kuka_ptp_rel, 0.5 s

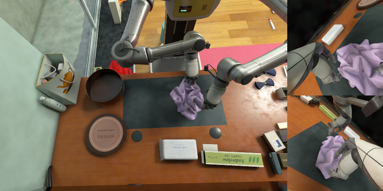R joints 70 39 -66 125 -136 100 -89, 489 -39 61, 0 -1 -100, 100 0 0, 24, tips 14 23 134, 16 79 136, 7 47 80, -11 44 71. L joints 82 45 -81 96 -120 55 -125, 636 19 60, 0 0 -100, -91 42 0, 24, tips 14 -23 134, 17 -79 136, 7 -47 80, -11 -43 71. Torso joints 605. Camera 882 -265 856, -36 -5 -93, 3 100 -7

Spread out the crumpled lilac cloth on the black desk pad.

R: PTP_REL {A1 -1.98, A2 -0.49, A3 -2.28, A4 -0.84, A5 -3.21, A6 -1.74, A7 0.34}
R: GRIP(23.9)
L: PTP_REL {A1 -1.95, A2 -1.08, A3 -0.90, A4 -0.94, A5 -2.57, A6 -1.42, A7 0.89}
L: GRIP(23.9)
